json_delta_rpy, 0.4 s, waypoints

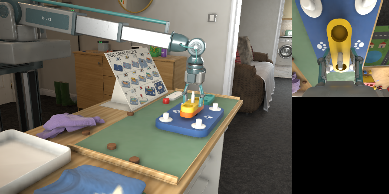R 854 146 87, 0 0 -100, 100 -6 0, 53. Camera 1121 -847 389, -42 87 -27, 90 44 1

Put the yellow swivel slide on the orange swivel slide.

{"arm": {"position": {"x": 0.4, "y": 1.7, "z": -1.1}, "grip": 0.68}}
